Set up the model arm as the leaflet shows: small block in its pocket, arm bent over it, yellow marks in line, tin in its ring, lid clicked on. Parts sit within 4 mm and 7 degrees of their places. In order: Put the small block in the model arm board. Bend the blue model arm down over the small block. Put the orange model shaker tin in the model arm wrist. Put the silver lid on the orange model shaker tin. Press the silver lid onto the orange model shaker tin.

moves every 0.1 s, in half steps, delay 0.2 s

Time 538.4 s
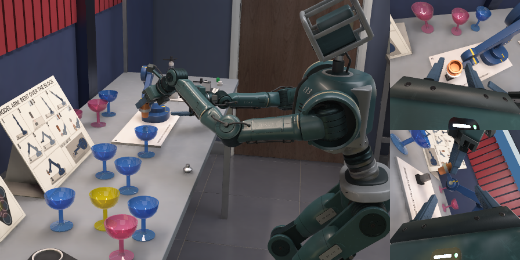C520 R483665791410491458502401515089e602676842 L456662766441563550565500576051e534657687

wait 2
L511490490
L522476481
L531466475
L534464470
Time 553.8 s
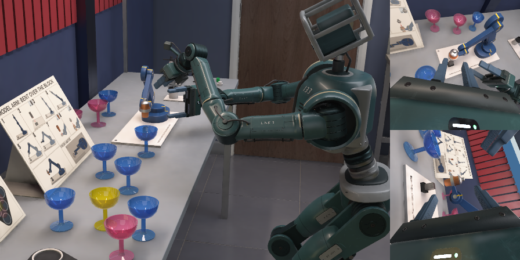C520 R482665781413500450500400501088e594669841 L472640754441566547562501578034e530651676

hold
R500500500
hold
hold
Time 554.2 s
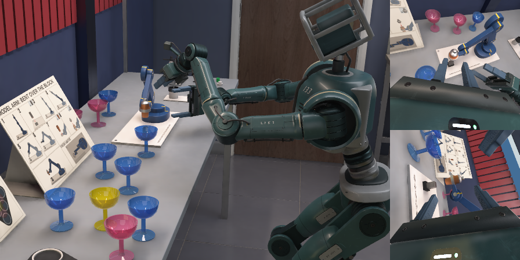C520 R484665782414499450500400501088e598669844 L472640754441566547562501578034e530651676

hold
hold
hold
hold
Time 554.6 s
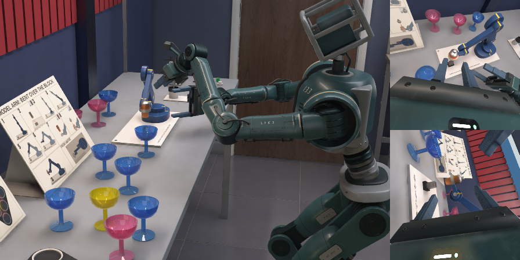C520 R484665782414499450500400501088e598669844 L472640754441566547562501578034e530651676

hold
hold
hold
hold
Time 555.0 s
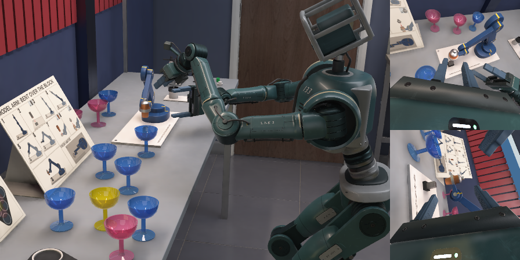C520 R484665782414499450500400501088e598669844 L472640754441566547562501578034e530651676

done
